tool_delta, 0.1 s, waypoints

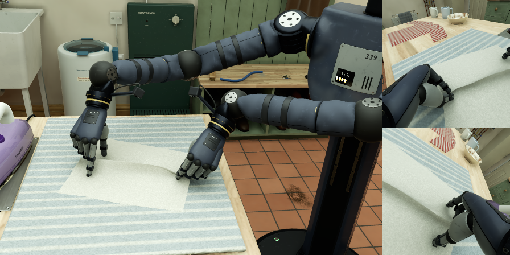R -214 582 867, 0 100 0, -21 0 -98, 55, tips 15 -1 126, 15 94 127, 6 44 66, -9 40 58, -21 40 53. L 3 582 823, -48 87 8, 21 2 98, 0, tips 17 -37 126, 17 -52 125, 7 -44 65, -10 -42 58, -22 -41 53. Camera 597, 2 48 88, 100 -5 0

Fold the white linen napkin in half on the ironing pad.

R498500507501501500485t501504501i500497501m500500498r499501498l500501499 L498499503500499500500t499489496i501508497m500500501r500500500l500500500
